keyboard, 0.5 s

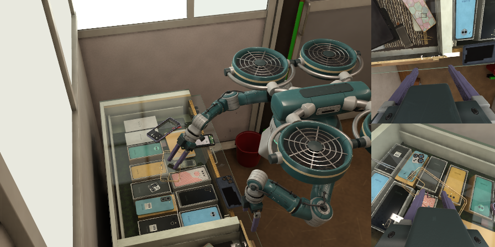R -58 1279 1114, -52 79 -32, -52 0 85, 43. L 240 1228 791, 0 100 0, -22 0 98, 80. Camera 1305, 0 68 73, 100 0 0

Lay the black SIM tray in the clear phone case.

R> d24 r64 w10
